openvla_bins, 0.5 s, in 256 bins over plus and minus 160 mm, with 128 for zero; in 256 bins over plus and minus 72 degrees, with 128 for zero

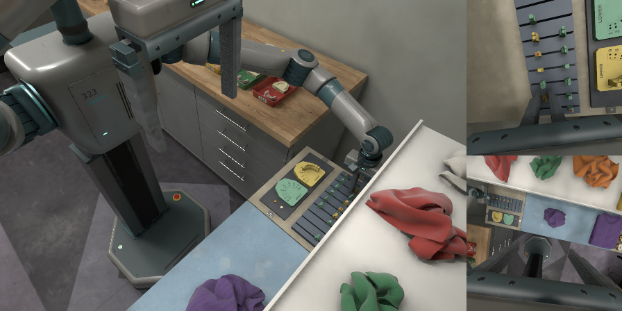R -51 -59 389, 0 63 77, -65 59 -48, 128. L 448 132 1030, 8 69 72, -70 -48 53, 20. Base. Camera 914, 0 -63 -77

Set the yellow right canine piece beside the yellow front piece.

128 128 128 128 128 128 255 128 128 128 128 128 128 18 128 128 128
